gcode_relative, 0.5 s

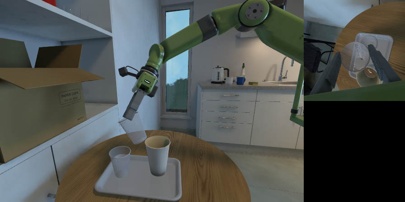R 612 85 987, 34 47 -81, 48 -83 -28, 62. Camera 439 469 1130, 23 -95 -22, -97 -23 -3

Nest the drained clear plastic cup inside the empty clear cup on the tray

G91 G1 X25.8 Y5.0 Z-5.9 A-0.8 B-16.2 C12.1 S60.8
